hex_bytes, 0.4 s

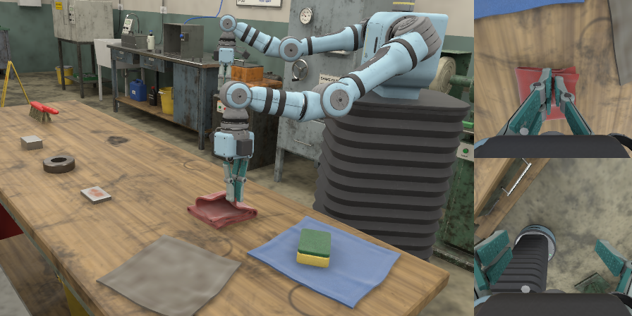R -29 277 1535, 0 100 0, 4 0 100, 120. L 13 408 881, 3 99 -14, -77 -7 -63, 4. Camera 484, 2 34 94, 100 -5 0

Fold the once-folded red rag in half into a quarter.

8008008008008008000007F581C8207D97D8819FAB
